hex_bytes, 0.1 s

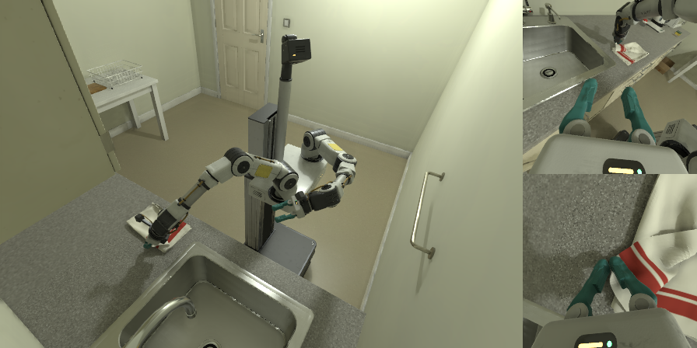R -411 892 602, -58 82 1, 5 3 100, 1. L 82 724 627, -93 35 -13, -16 -4 99, 36. Camera 1837, 2 65 76, 100 -3 0

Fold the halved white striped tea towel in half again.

80F8257A67C97D18B3FFD80080080080080080080F
